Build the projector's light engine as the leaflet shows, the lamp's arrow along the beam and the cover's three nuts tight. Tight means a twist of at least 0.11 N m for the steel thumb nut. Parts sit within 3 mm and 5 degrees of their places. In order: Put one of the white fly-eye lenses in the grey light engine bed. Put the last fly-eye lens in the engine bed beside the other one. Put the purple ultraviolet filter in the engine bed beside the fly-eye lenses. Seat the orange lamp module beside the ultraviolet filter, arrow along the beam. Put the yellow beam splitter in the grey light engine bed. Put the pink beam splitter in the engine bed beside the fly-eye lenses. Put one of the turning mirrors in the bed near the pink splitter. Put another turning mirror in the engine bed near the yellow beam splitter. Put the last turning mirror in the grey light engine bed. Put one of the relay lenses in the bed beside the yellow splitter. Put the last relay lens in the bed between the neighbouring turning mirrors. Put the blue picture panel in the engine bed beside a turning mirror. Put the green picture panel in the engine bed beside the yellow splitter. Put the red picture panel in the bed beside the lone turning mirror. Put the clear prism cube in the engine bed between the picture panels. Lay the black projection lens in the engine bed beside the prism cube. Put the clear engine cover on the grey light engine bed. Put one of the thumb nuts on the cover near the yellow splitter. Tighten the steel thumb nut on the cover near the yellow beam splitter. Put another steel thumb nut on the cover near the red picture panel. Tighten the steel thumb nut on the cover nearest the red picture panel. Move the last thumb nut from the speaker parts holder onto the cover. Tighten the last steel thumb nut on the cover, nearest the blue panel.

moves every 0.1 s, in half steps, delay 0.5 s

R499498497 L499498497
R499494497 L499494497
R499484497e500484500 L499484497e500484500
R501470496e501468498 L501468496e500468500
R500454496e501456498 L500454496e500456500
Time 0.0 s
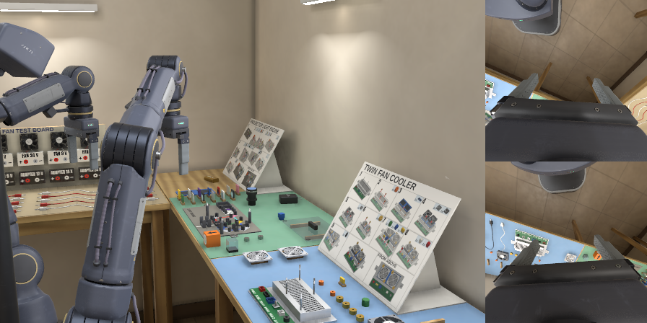C512 R453572558500600500432500574110e446546488 L389579603500600500433500574110e336547552

R500444496e494456504 L499444497e501454503
R499444497e494454504 L499444497e501454503
R499450497e496454500 L499448497e502454501
R499450497e496454499 L500450496e500454500
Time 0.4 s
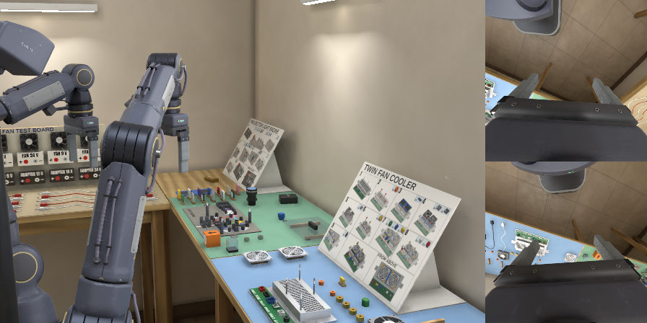C512 R453570558500600500432500574110e446545488 L389577603500600500433500574110e336546552

R499450497e498452499 L499450497e500454500
R501454498e503454499 L501454498e500454500
R501454498e504454500 L501454498e501454498
R501452496e501454498 L500454496e501454498
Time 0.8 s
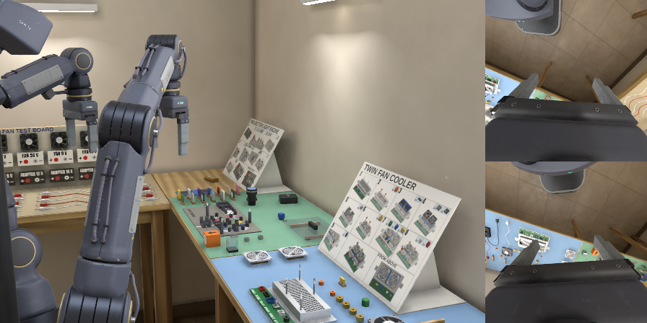C512 R453559558500600500432500574110e445536488 L389566603500600500433500574110e337537553

R500456496e506454496 L500456496e499454497
R498468495e507458494 L500468496e497460497
Re504476495 Le497478497
R499496497 L499496497
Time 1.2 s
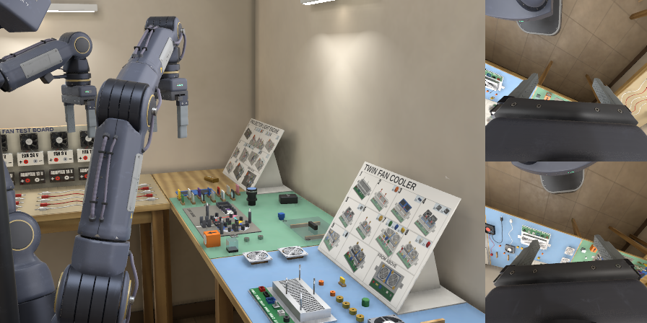C512 R453548558500600500432500574110e445524488 L389555603500600500432500574110e337525553

hold
hold
hold
hold
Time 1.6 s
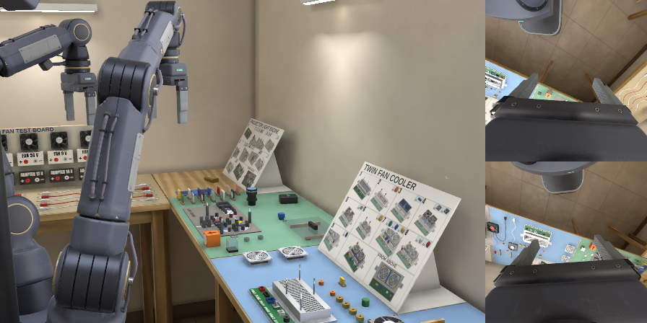C512 R453542558500600500432500574110e446517488 L389549603500600500433500574110e336518552

B502503498
B506509495
B512516490
B517523486
B522530482
B526537479
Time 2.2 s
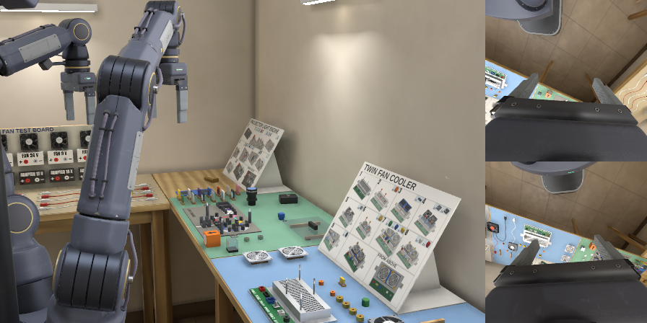C512 R453542558500600500432500574110e446516488 L389549603500600500433500574110e336517552

B530542475
B534546472
B538551469
B540554467
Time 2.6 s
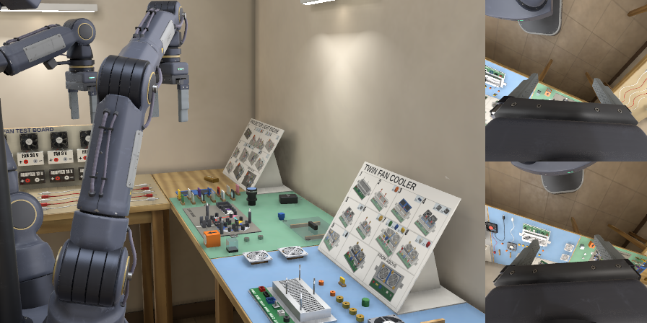C512 R454542565500600500435500576110e444516497 L392549611500600500435500576110e337517565

B542557466
B544560464
B544559464
B546561462
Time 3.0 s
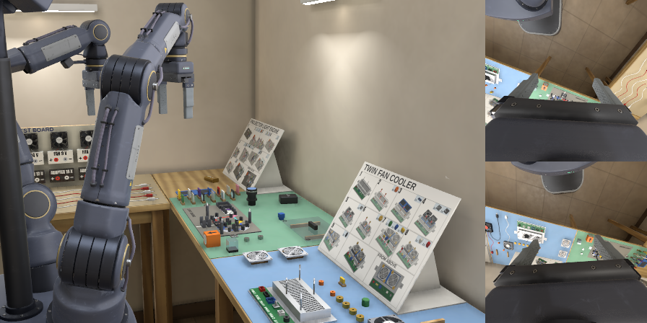C512 R456541579500600500440500580110e443516510 L397549629500600500440500580110e340517584

B545560464
B543559465
B541555467
B538551469
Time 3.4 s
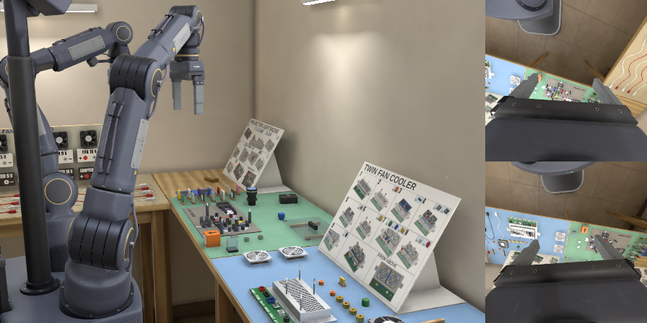C512 R462542601500600500447500585110e442516533 L408549657500600500448500585110e346517617

B536548470
B531543474
B528538477
B523532481
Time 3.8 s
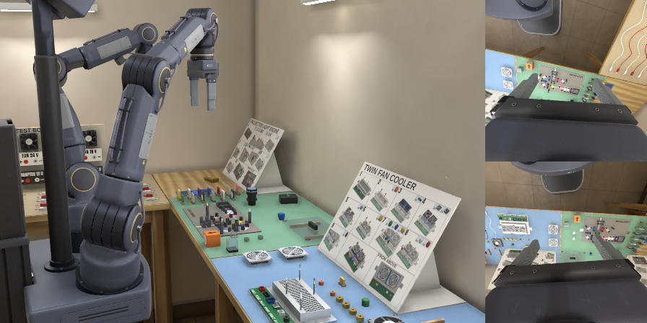C512 R471542623500600500457500590110e443516558 L423549684500600500457500590110e357517651

B518525485
B513519489
B508511493
hold
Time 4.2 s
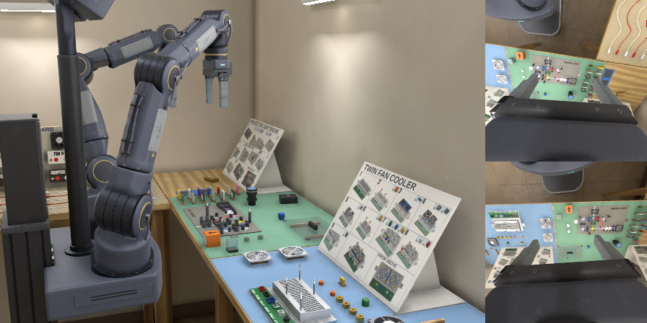C512 R479542640500600500465500594110e446516577 L437549705500600500465500594110e369517677

hold
hold
hold
R500500500
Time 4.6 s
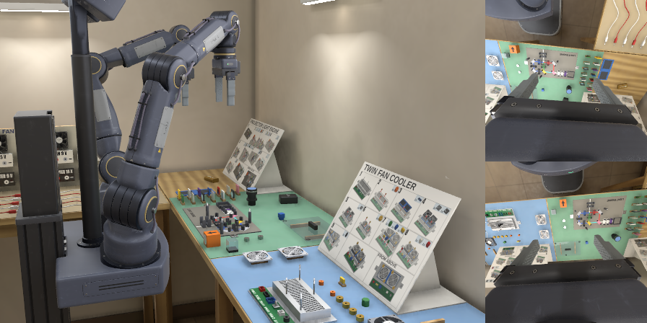C512 R485542649500600500469500595110e449516587 L445549716500600500469500595110e375517691

hold
hold
R504514478 L497516508500490500460
R510530457 L496540522500478500460
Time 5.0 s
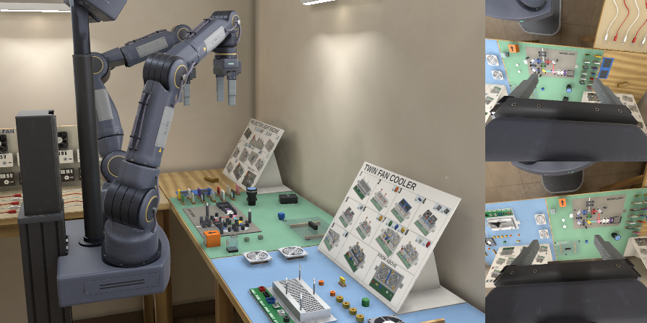C512 R485542649500600500469500595110e449516589 L446549716500600500470500595110e376517693

R516546433 L494564538500466500460
R521556420 L494582551500456500500
R526568407 L494600562500446500460
R527576397 L494612568503440499460
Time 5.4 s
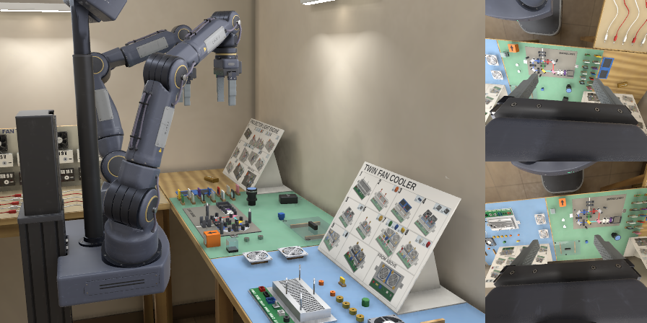C512 R485542650500600500469500595110e449516589 L446549717500600500469500595110e377517693

R530580392 L495614571503438499460
R530582390 L494616573503438499460
R530582390 L494618573500438500460
R530582392 L493618572500438500464
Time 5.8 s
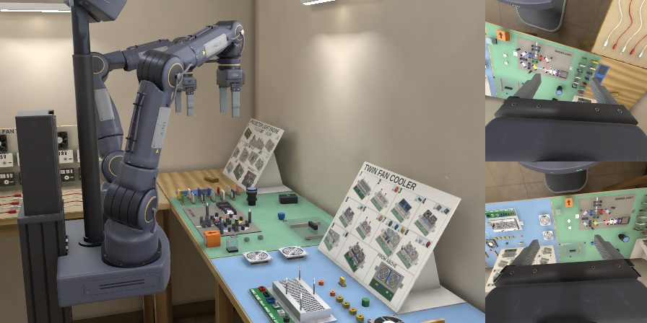C512 R488551638500600500469500595110e447514575 L445561724500600499449500586091e376517692

R530580392 L494614573503438499500
R530580392 L494616573503438499500
R530580392 L494614573503438499500
R529580393 L494614573503438499500
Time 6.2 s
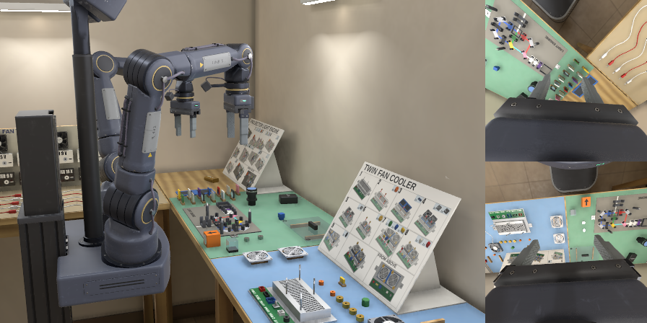C512 R494567617500600500469500595110e443514558 L445584739500600500418500557054e382516694

R530580392 L495608566503444499500
R528578395 L496598558503452499500
R526574401 L498574540503468499500
R524566413 L499550519501484498500
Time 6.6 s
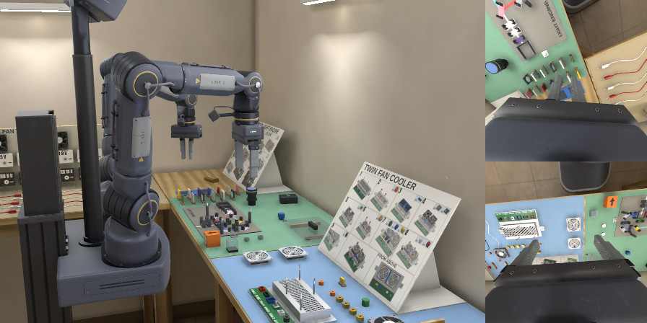C512 R501587592500600500469500595110e437516547 L444612756500600499401500511018e399520706

R519550430 L500522504
R514538445
R507520469
L499498497
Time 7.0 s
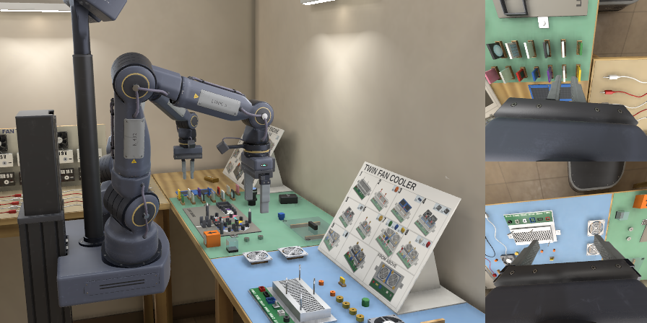C512 R506601573499600500469500595110e437516547 L443631768500600500403500477018e409526715

hold
hold
hold
hold
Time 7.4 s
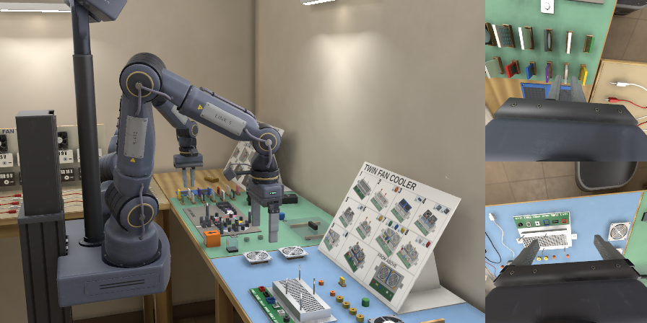C512 R510613558499600500469500595110e442516550 L443638770500600500405500470018e412530719

L499498497
L499496497
hold
L498498499
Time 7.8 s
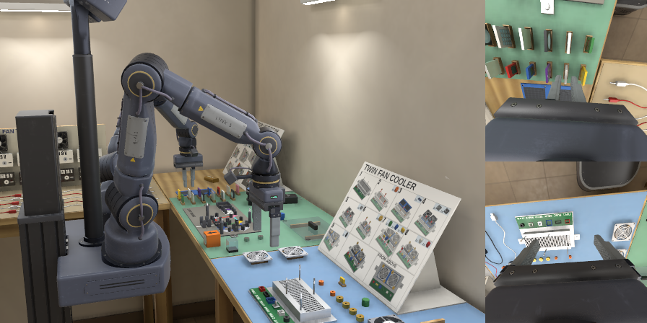C512 R511614556500600500469500595110e443516550 L443638770500600500405500470018e412529718

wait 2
L498514499
L500528500501498503500
L500536500
L500532500500500500500
L496522499
L498508499500500500482
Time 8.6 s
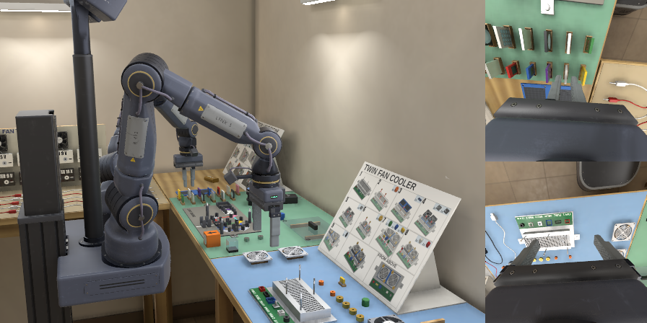C512 R511614556500600500469500595110e443516550 L443638770501600500405500470018e412530719

hold
hold
hold
hold
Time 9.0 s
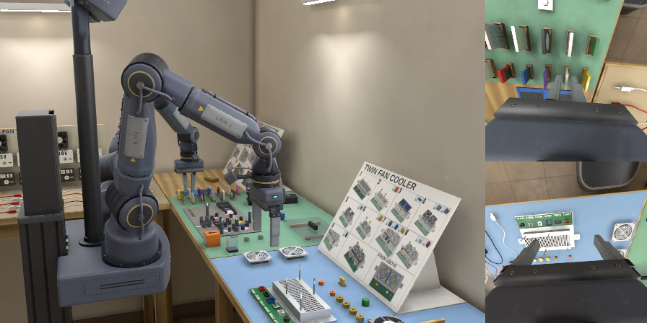C512 R511614556500600500469500595110e443516550 L443645770499600500405499469018e415532721

hold
L499496497
L499482497
L499464497
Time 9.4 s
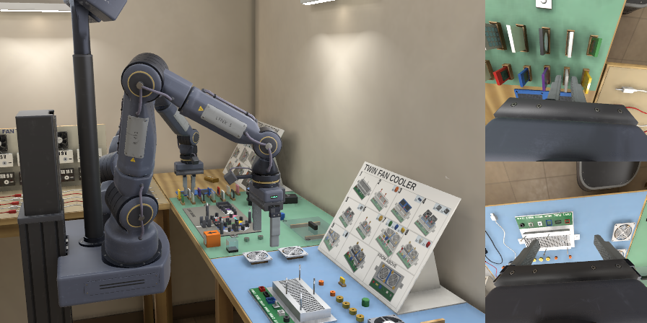C512 R511614556500600500469500595110e443516550 L443646770499600500405499469006e415533721

L501436496500502500500
L509418488500510500500
L528430464500532500500
L551462436500554500500
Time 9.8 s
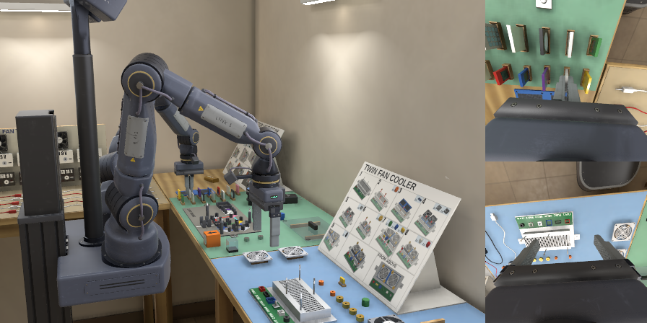C512 R511614556500600500469500595110e443516550 L443646770499600500405499469004e415533721

L563488421500568500500
L567496418498572499500
L566498420498570499500
L569498419500570500500
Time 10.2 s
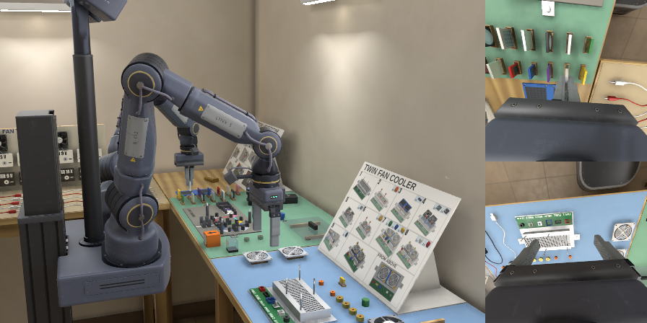C512 R511614556500600500469500595110e443516550 L444634769499600500404499472004e411528716

L569498417500572500500
L567498416498572499500
L564500419498570499500
L566500420500568500500
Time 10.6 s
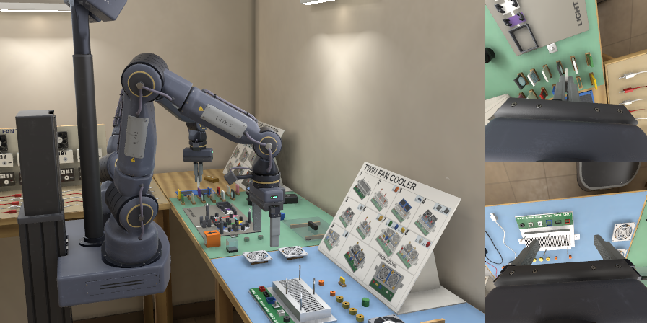C512 R511614556500600500469500595110e443516550 L456630755500600500401499515004e410524711

L563500423500566500500
L559506428500562500500
L542526450498544499500
L524546470498526499500
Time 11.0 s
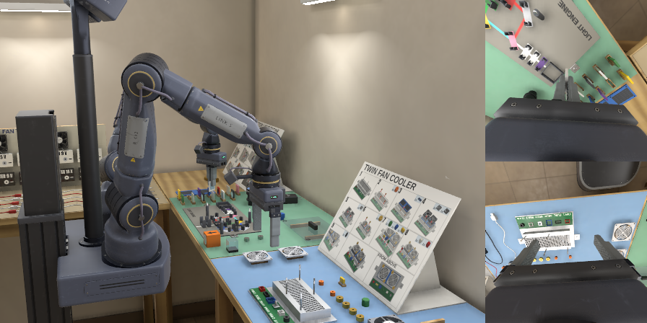C512 R511614556500600500469500595110e443516550 L470629738499600500421499562004e413524710

L509550488
L501540496501502498500e519518513
L498524499501500498500
hold
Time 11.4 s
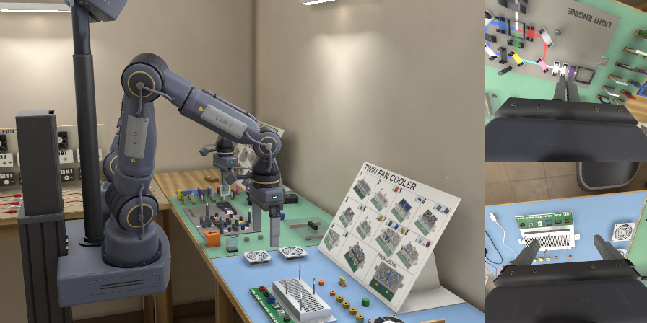C512 R511614556500600500469500595110e443516550 L484631720499600500462499593004e423527709

hold
hold
L497500501
L497500501500502500500
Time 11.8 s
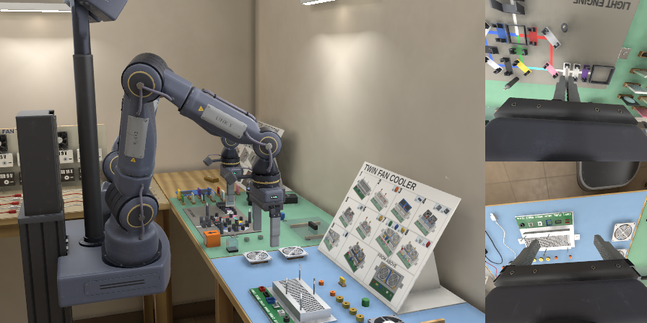C512 R511614556500600500469500595110e443517550 L486640718499600500469500595004e427530711

L497502501
L498506499
L498510499
L497510501
L497510501
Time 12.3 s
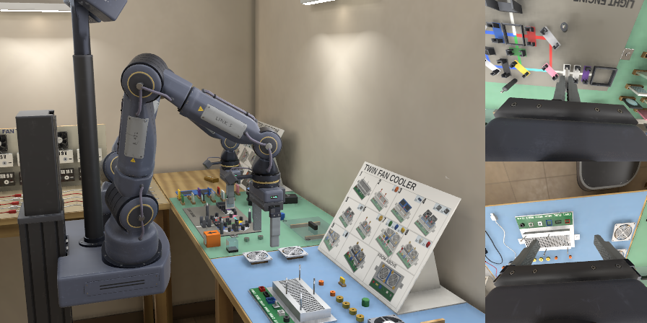C512 R511614556500600500469500595110e443517550 L486641718500600500469500595004e427530711

L498510499
L498512499
L500510500
L498508499
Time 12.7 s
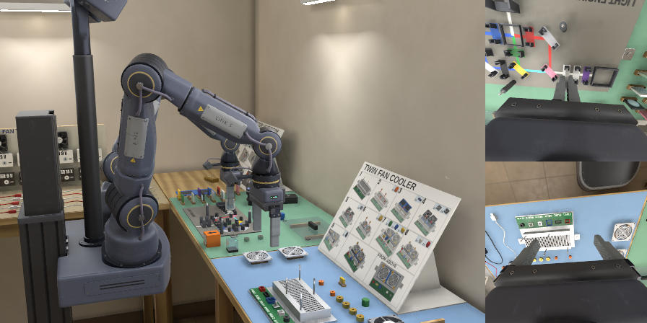C512 R511614556500600500469500595110e443517550 L486642718500600500470500595004e428531712

hold
L498502499
L498502499500500500500
hold
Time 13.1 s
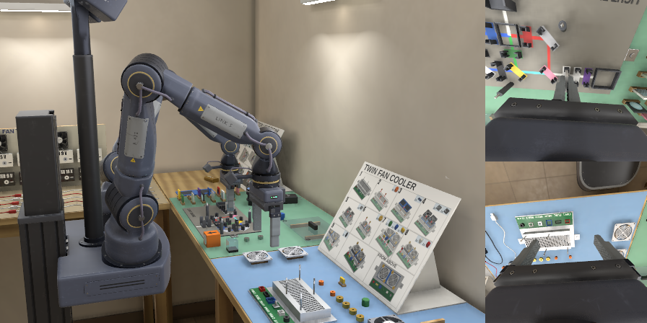C512 R511614556500600500469500595110e443517550 L486645718500600500470500595004e430532712

hold
L498498499
hold
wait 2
L498500499500500500515
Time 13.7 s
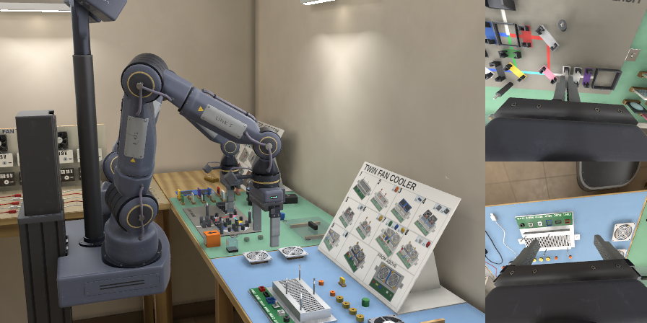C512 R511614556500600500469500595110e443517550 L486645718500600500470500595004e430532712

L498500499500500500508
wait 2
L500492500
L498480499
L498464506500504500500
L494446517500518500500
L492444533500534500506
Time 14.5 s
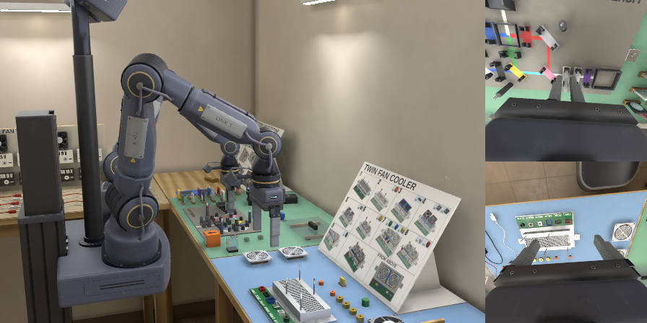C512 R511614556500600500469500595110e443517550 L486645718500600500470500595012e430532712

L488464551500550500500
L485488563500562500500
L484500571500568500500
L485500569500568500500
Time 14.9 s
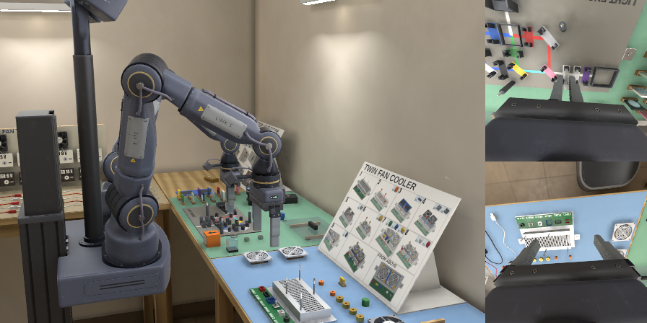C512 R511614556500600500469500595110e443517550 L486640719500600500472500596012e426530712

L485498569500570500500
L484498567500568500500
L483500568500568500500
L486500567502568501500
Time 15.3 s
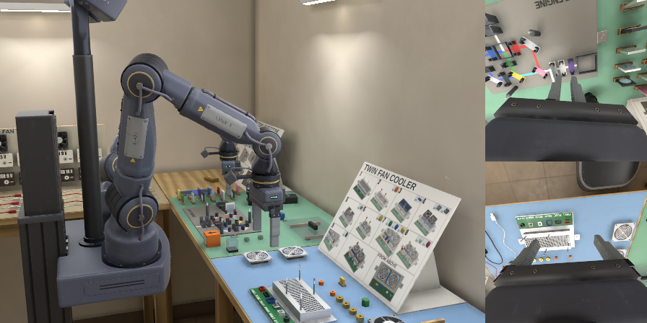C512 R511614556500600500469500595110e443517550 L484634728500600500503500600018e421530714

L485498569503570499500
L485500565501566498500
L486504561500562500500
L488510551500552500500
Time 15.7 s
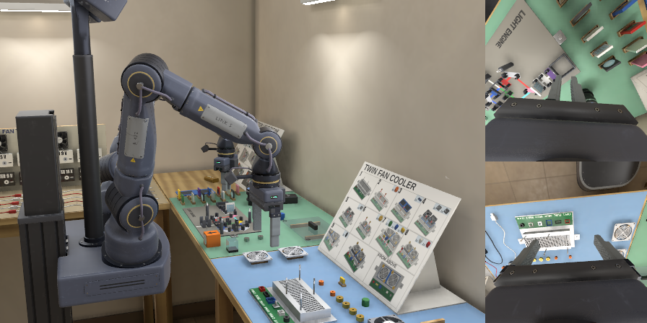C512 R511614556500600500469500595110e443517550 L481634743500600500550500587018e419533721

L493518531500532500500
L495522513500516500500
L499514502
hold
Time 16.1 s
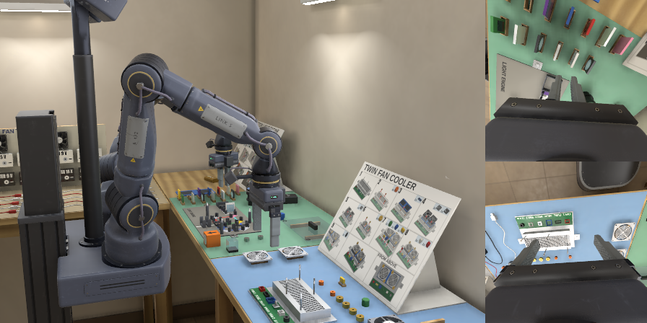C512 R511614556500600500469500595110e443517550 L479634756500600500584500554018e417538726

hold
hold
hold
L499512497
